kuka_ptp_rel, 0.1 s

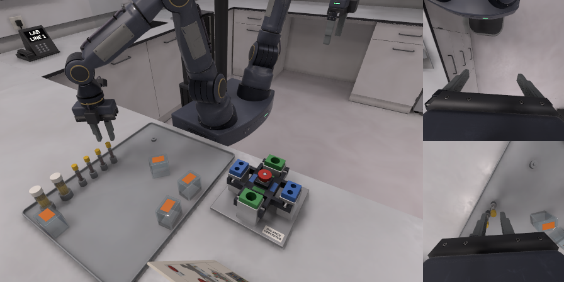R joints 75 1 -41 103 11 59 -73, -72 -554 1011, 0 0 -100, 73 68 0, 29. L joints -45 8 -13 86 -15 98 32, 355 125 1226, 0 0 -100, 0 100 0, 110. Torso joints 530. Base. Camera 584 -817 1471, -50 60 -62, 78 63 -2

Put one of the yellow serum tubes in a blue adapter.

R: PTP_REL {A1 0.04, A2 0.39, A3 -0.03, A4 0.15, A5 0.36, A6 -0.41, A7 -0.24}
